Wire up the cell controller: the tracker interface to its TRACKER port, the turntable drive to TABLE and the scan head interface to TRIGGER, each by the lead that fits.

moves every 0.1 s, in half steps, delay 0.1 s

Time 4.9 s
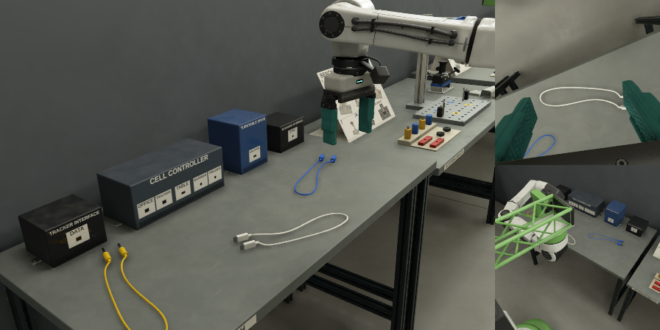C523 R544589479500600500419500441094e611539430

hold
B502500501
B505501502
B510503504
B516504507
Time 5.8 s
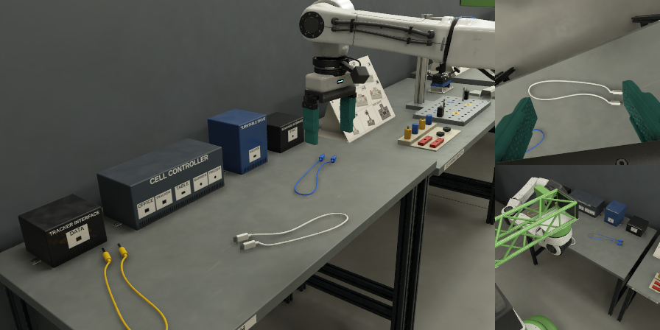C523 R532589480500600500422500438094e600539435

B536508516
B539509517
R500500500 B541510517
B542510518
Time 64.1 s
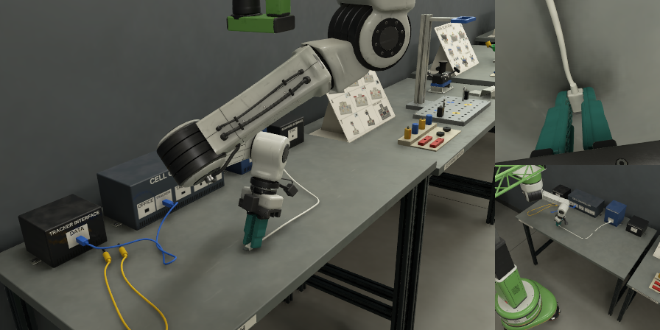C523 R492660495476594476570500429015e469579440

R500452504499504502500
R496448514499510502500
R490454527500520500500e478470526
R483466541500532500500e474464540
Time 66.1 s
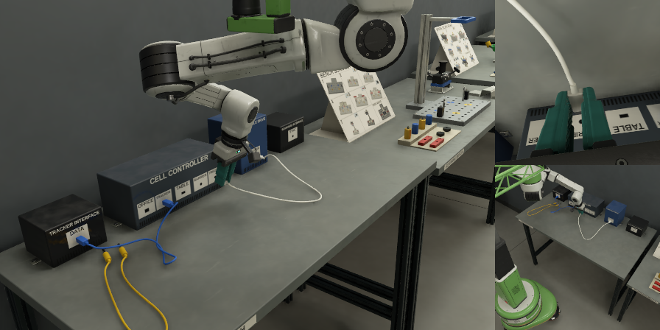C523 R473643552473594522435499424015e457549474

R500498504503502499500e501496503
hold
hold
hold
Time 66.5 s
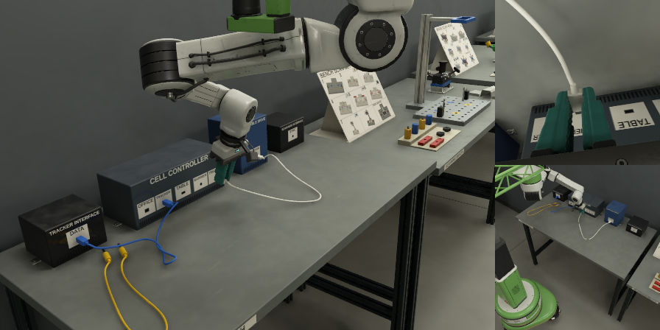C523 R473643553474594523435500424015e457548474

Re504532483
Re507558467
R498500499500500500500e513574461
R500500500e517574463
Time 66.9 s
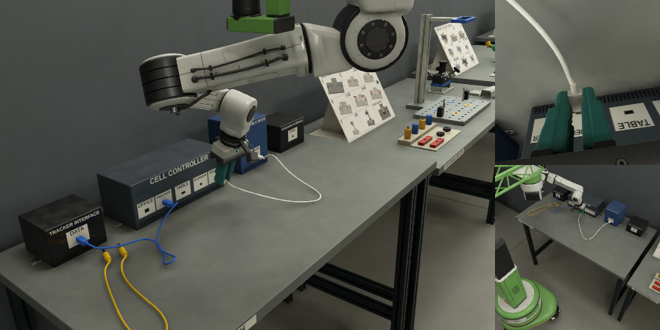C523 R473643553474594523435500424015e458558468

Re522576466
Re526574471
Re531574475
Re536574478
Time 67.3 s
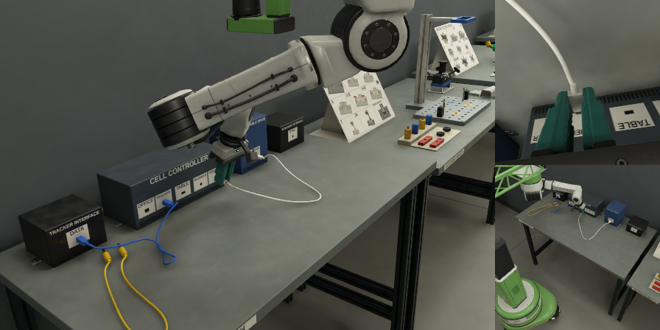C523 R473643553474594523435500424015e464574461

Re538572482
Re542570487
Re545570489
Re549566494
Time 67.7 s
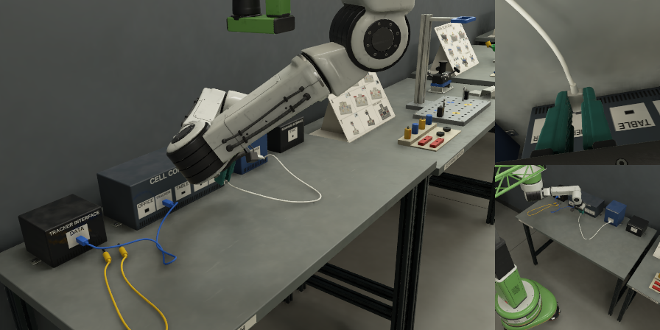C523 R473643553474594523435500424015e472590458

Re542554498
hold
hold
hold
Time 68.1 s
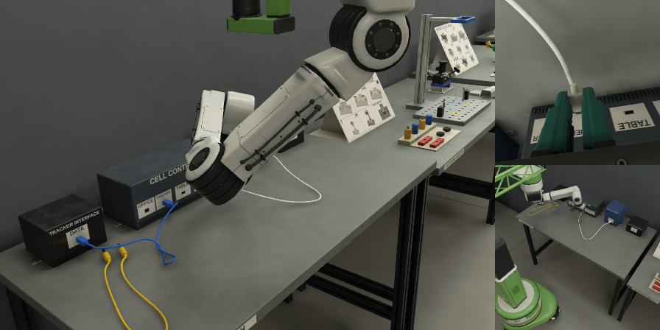C523 R473643553474594523435500424015e478596457

R500500500
hold
R497500498
R489504495
R478508490
R464512486
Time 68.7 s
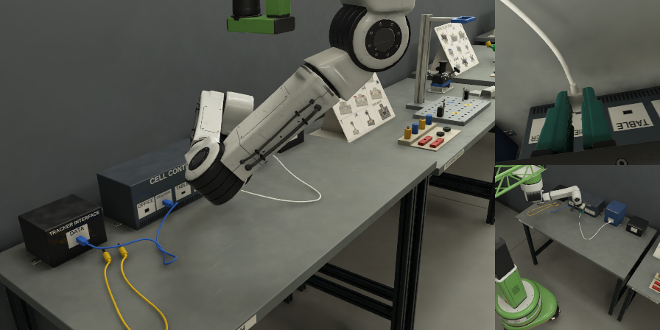C523 R471644552474594523435500424015e478596456

R450518482
R440522478
R441520481
R448516488500500500500
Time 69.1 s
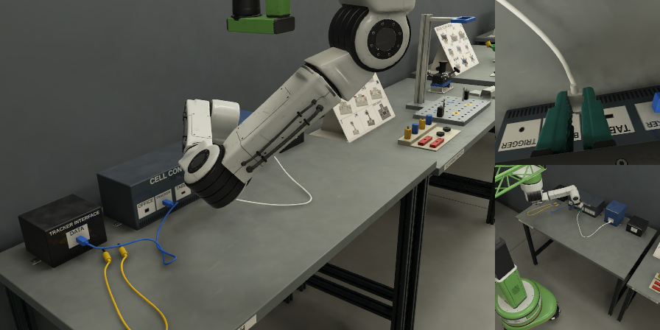C523 R460648548474594523435500424015e478596451

R460512496
R472508503
R481504507
R488502507
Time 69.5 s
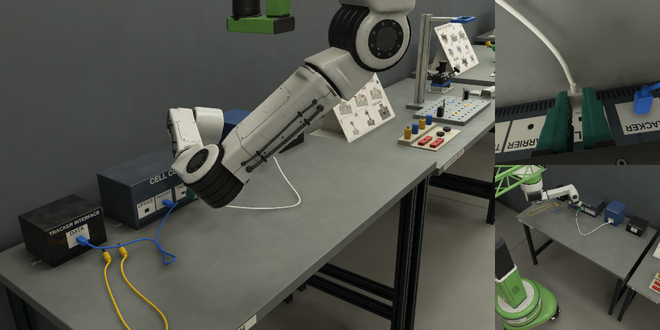C523 R452651548474594523435500424015e477595452

R495502504
R499500502
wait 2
R499498502
R498498503
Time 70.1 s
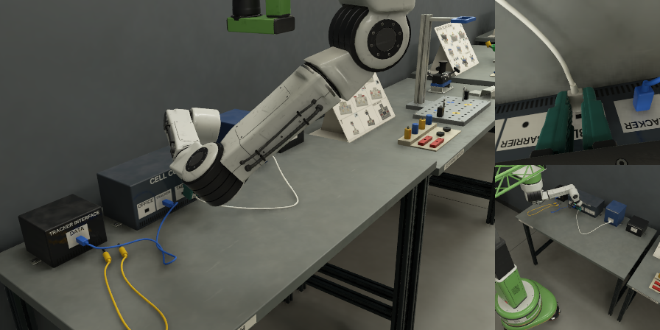C523 R451651549474594523435500424015e477595453

R494500506
R490500508
R488498511
R483500515
